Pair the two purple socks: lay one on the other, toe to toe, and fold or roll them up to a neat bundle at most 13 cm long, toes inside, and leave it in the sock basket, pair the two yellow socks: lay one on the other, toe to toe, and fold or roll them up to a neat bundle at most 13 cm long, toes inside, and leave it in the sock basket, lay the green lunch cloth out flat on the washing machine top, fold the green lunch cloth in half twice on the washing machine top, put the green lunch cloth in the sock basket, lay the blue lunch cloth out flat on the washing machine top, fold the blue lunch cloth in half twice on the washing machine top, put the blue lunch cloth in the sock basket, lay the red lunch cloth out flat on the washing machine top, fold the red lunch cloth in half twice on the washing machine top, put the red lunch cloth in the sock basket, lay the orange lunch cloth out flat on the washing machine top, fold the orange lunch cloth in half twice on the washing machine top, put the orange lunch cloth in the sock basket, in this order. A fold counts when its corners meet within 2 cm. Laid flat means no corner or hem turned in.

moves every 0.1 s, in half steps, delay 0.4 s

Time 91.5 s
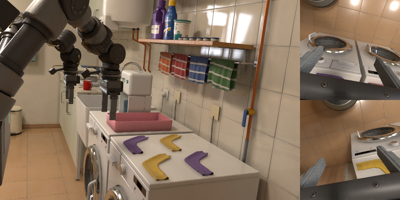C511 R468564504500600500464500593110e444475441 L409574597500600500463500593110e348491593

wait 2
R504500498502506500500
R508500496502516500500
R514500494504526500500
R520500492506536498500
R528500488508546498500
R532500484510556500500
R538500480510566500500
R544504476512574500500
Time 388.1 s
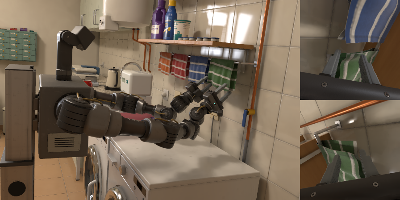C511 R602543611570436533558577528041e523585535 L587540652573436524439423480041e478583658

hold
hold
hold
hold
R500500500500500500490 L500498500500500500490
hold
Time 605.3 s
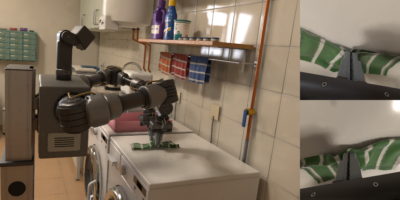C511 R521625615493598517407500464002e519544543 L515625632517590461592500539003e450547690

L500498500
R500500500
hold
hold
R498496498 L498496498
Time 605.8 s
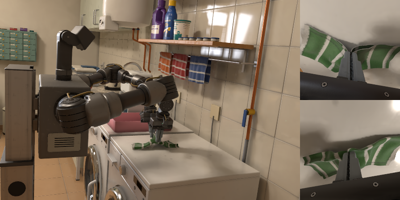C511 R521621615493598518407500464002e519542542 L515621632515591461593500537003e450545689

R496490496 L496490496
R492482494 L492482494
R488476494 L490476494
R486470492 L486470494
R486466490 L484468492502500502500
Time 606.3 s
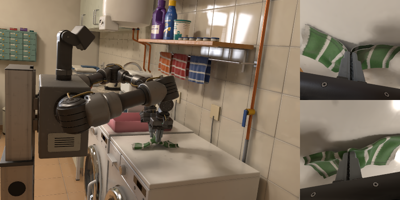C511 R521621615493598518407500464002e519541542 L514621632515591461593500537003e450544689

R484466490502500502500 L482466490
R482466490 L484464488e490472498
R482466490 L482466488
R482470490 L482470490
R482474490e498476486 L482474492502500500500
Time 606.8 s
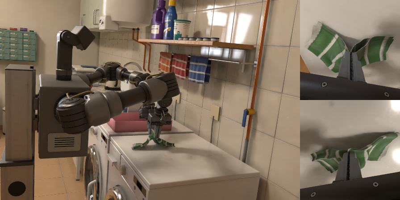C511 R518614613493598518407500464002e519537539 L511614630515591461593500537003e448540689

R482476490502500500500e498470484 L482476492
R480478488e496468484 L480478488
R478480488502500498500e498476484 L478480488
R478480488e498482486 L478480488502500498500
R478480490502500498500e500484488 L478480490
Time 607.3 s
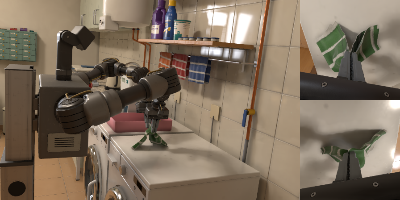C511 R513606611493598519407500464002e519531536 L507606628515591462593500537003e445535690

R480482490502498498500 L480480490502502496500
R482482490502498496500 L482482490502502496500
R486482492502500496500 L486482490504500498500
R492480492 L492480492504500498500
R496478492504500496500 L496478492502500496500
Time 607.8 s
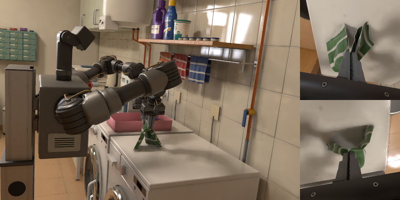C511 R508602608494598521407502464002e519526533 L502602625516592463593498537003e442533690

R500476494504500496500 L498478494502500494500
R500476496504500494500 L500476494504500494500
R500474494504500494500 L502474494504500494500
R502474494504500492500 L502474494504500492500
R504478492504500492500 L502476492506500490500
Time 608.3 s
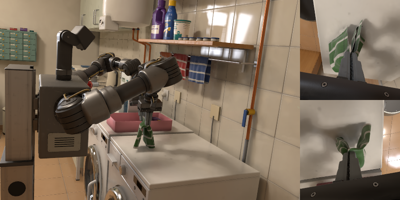C511 R505596606498597524407506464002e519522529 L499596623519592466593494537003e440529690

R504484494504500490500 L504482494506500490500
R504488494506500490500 L506488494504500492500
R508494496506500490500 L510494496504500490500
R516498498506500488500 L516498498506500488500
R526500502506500486500 L524500500506500486500
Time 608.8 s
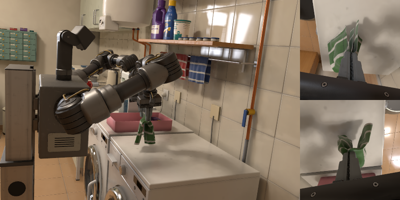C511 R506591605503596526407512464002e518519527 L499591622525592469592487536003e439525689

R534498504506500486500 L534500504506500486500e508494492
R544498506506498486500 L544498508508500484500
R552498510506500484500 L552498512508500482500
R558500512508500482500 L558498512508500482500
R562500514508500480500e502500494 L562500514508498482500
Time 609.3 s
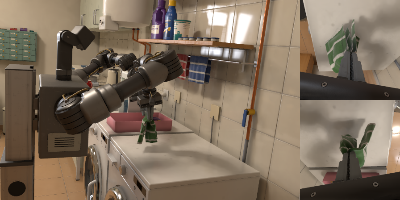C511 R510589604513594532410525465002e518517524 L503589621534590473590476536003e441523687

R566500515508500480500e502500494 L566500515508498480500
R568498515508500480500e506508496 L568498515508500480500
R568496515508500482500e514520496 L568498517508500482500
R568498515508500482500 L568498517508500482500
R568498515508500482500 L566498515508500482500
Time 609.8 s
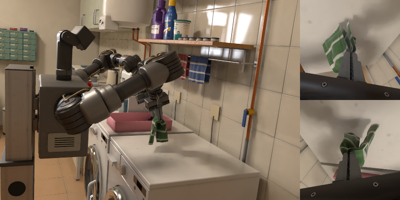C511 R522589607525590536414538466002e519518523 L516589624546586479586462534003e444524685

R564498515508500482500 L562498516506498482500
R558498516508500484500 L556498516506498484500
R552498514506500486500 L552498514506500486500e516510492
R544498512504500490500 L544498512504500488500e512506492
R536498508504500492500 L538498510504500490500
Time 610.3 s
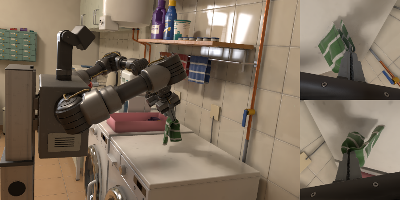C511 R541589611540581542422554469002e522522523 L535589628560579485579446530003e451528683

R524498506504500494500 L526498508502500492500
R516498504502500494500 L516498504
R508500502
hold
hold
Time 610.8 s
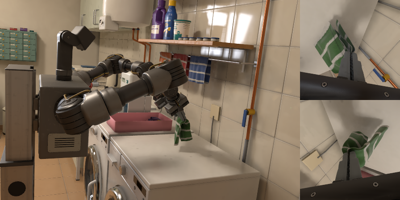C511 R553588614547575546427563472002e523525523 L547588632568573488572437528003e454531681

L500500500
hold
hold
hold
hold
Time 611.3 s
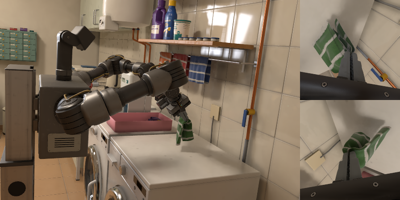C511 R555589615549574546429564472002e523525523 L548588632569572488572436528003e454531681

hold
hold
hold
hold
hold
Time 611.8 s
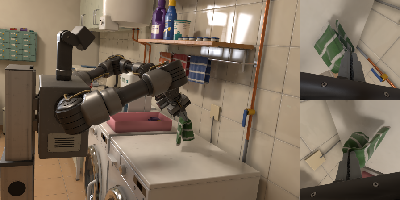C511 R555589615548574546429564472002e523525523 L548588632569572488572436528003e454531681

hold
hold
hold
hold
hold
R502500500502500498500 L502500500502500496500
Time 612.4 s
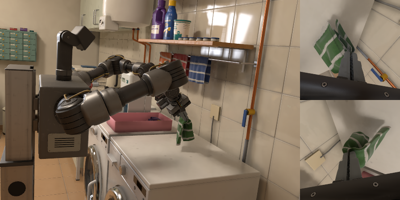C511 R555588615548574546429564472002e523525523 L548588632569572488572436528003e455531681

R504502502504500494500 L504502502504500492500
R508504502504500488500 L506506504506500488500
R510506504506500484500 L510506504506500484500
R512508506508500480500 L512508506508500480500
R514510506510500476500e504508500 L514508508510500476500
R516510504510500474500 L516510506510500474500
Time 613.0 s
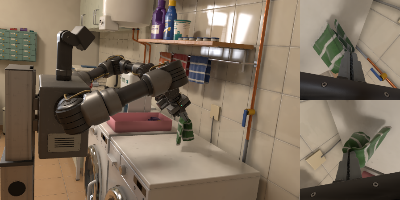C511 R555589615550573547430566473002e523526522 L548588632570570489570434528003e454532681

R516510506512500472500 L518510506510500472500
R516510506512500472500 L516510506510500472500
R516510506510500474500 L514508508510500474500
R512508504508500478500 L512508506510500476500
R510506504508500480500 L510506504508500478500e496530510
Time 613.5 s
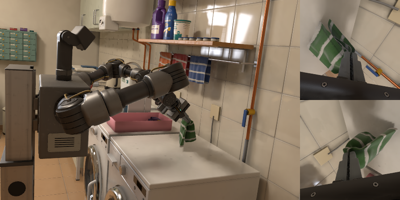C511 R558591616562559552443579478002e524528523 L552590634582557493557421522003e454537684

R508504502506500484500 L508504504506500484500e498520506
R506502500504500490500 L504502504504498490500e500518504
hold
L500500500500500498500
hold
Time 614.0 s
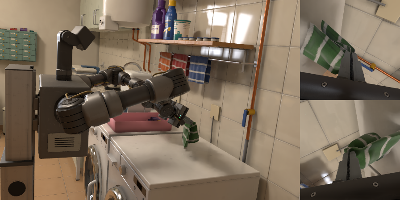C511 R562593618573539556462591485002e526534524 L556593635593538498538409515003e453548688

hold
R500500500
hold
hold
hold
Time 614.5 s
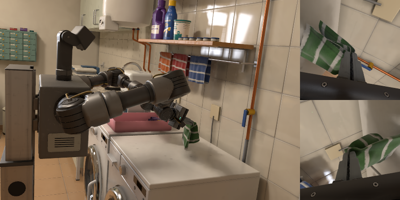C511 R563593618574537556465593486002e526535524 L556593636594535498535407514003e453550688

hold
hold
hold
hold
hold
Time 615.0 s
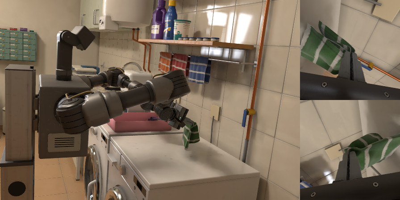C511 R563593618574537556465592486002e526535524 L556593636594535498535407514003e453550688

hold
hold
R498502498 L498502498
R496506498 L494506498
R492512496 L490510496
R488514496 L488514496
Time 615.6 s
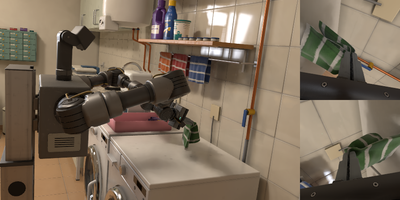C511 R563593618574537556465592486002e526535524 L556593636594535498535407514003e453550688

R484514494 L486516494
R484514494 L484514494
R482514492 L482512492
R478512490 L478510490
R474510490e496498506 L474510488500500502500
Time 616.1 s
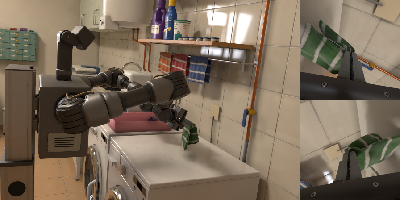C511 R561595617574537556465592486002e527536524 L554595635594535498535407514003e453551689

R472510488500500502500 L472510488
R470510488 L470510488498500502500
R468512488498500502500 L468512488498500502500
R468512488498500502500 L468510488498500504500e494494502
R470510488498500504500 L470510488e500492500
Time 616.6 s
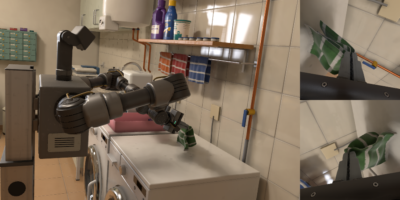C511 R556599615574537557464592486002e527537525 L549599633593536498536408514003e452553690

R470514488498500506500 L470512486500500504500e502488496
R470516488498500506500 L470518486498500506500
R470520488498500506500 L470520488498500508500
R472520488496502506500 L472520488496500508500
R476518490496502506500 L478516490498500506500
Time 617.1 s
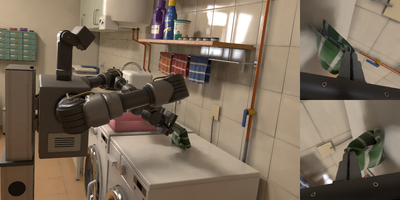C511 R548602612573540556462591485002e526539528 L541602630592538498538409515003e451553690

R484512494498500504500 L484512494498500504500
R492506496 L492506498
R498502498500500502500 L496502498500500502500
hold
hold
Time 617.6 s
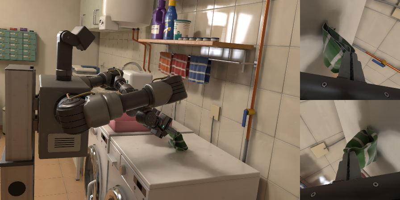C511 R541606609571545555457589483002e525540531 L534606627590543497543411517003e452552689

L500500500
hold
hold
R496502498 L496504498500500502500
R492506496498500502500e496494506 L492508496498500504500
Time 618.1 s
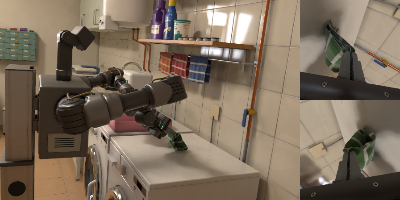C511 R540607609570546555456588483002e525540531 L533607627590544497544412517003e452551689

R484514494498500506500e492488510 L486514494496500506500
R480518492496500510500e490486512 L480518492496500508500
R474524490494500512500e488486514 L472524490496500510500
R470526488494500514500e490490512 L470526488496500512500
R468530486494500514500e496502508 L468528488496500514500
R470530486494500514500e500506504 L470528488494500516500
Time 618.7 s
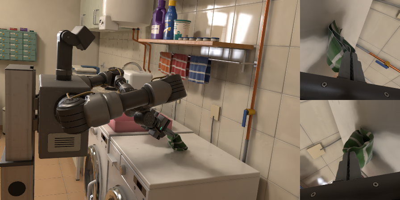C511 R537609608568549554453586482002e524539532 L531609626588547496547414519003e453550689

R470528488494500514500 L470528488494500516500
R472524488494500514500 L472526488494500516500
R472524490494500514500 L474522490494500514500
R474522488494500514500 L474522490496500514500
R474524488494500516500 L472522490494500516500
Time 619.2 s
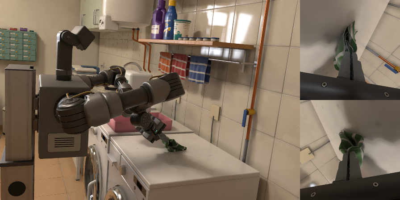C511 R530616605562559552443579478002e523538534 L523616622582557493557421523003e455547686

R472522488494500518500 L472522488494500518500
R472522490494500518500 L472522490494500518500
R474520490494500516500 L474522490494500516500
R476518490494500514500 L476520490494500514500
R480516492494500512500 L480516492494500514500
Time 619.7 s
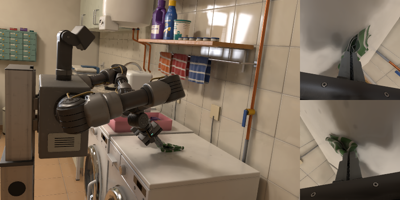C511 R523622602553569548433570474002e524541534 L516622620573567490567431527003e457545684

R484512492496500510500 L484512494496500510500
R490508494498500508500 L490506496498500506500
hold
L498500498
R500500500 Le500494498
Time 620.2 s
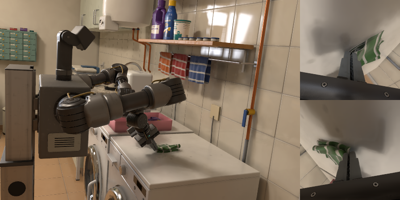C511 R517627600545577545426560471002e525543532 L511627618565575487575440530003e458544683

hold
hold
L500500500
R500500500498500500510
R500500500498500500506
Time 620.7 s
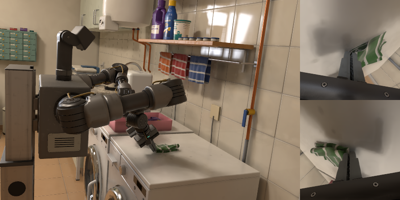C511 R517627600543578545425559471002e525543532 L510627618564575487575441529003e458544682

R500500500500500500500
hold
hold
hold
R498498500500500500507
hold
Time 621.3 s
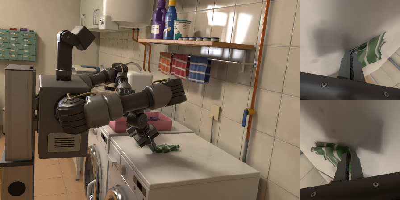C511 R517627600543578545425559470006e525543532 L510627618564576487575441530003e458544682

R500496498500500500514
R500496498
R500492496
R498490492500500502500
R498484488500500504500
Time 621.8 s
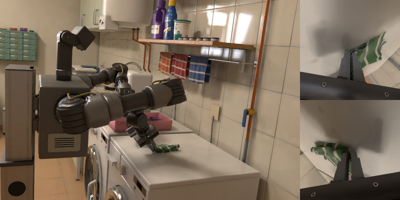C511 R517627600543578545425559471015e525543532 L510627618564576487575441530003e458544682

R498480482500498506500e508478472
R498478478500498508500
R496478478500498510500
R496480480500496510500
R498480486500496510500
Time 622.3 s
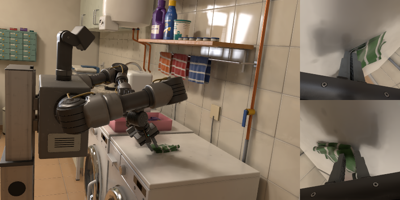C511 R516624597541579545423557470020e526540528 L510627618564576487575441530003e458544682

R498486494500498510500
R500490502500498512500
R504492510500498512500
R508494518500498512500
R512496526502498514503
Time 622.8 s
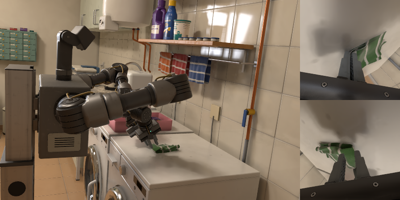C511 R516619593534582546420551468020e528537521 L510627618564576487575441530003e458544682

R516496532502498514500
R520494536502498516500
R520494540500498516500
R522494544500498516500
R522496546500498514500
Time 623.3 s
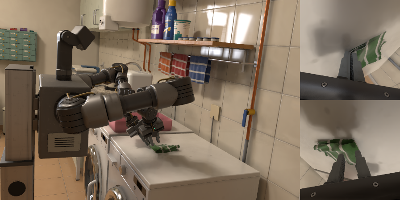C511 R518617598523585547415541467023e531540515 L510627618564576487575441530003e458544682

R524496546502498514503
R526496546502498516500
R526496546502498516500
R524496546502498514500
R522496542500498512500
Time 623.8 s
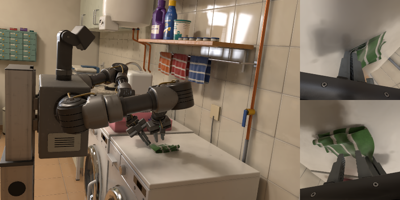C511 R524616609511588547411529466026e531543518 L510627618564576487575441530003e458544682

R520498540500498510500
R518498534500500508503
R516498528502500508500
R512498520502500506500
R508498514
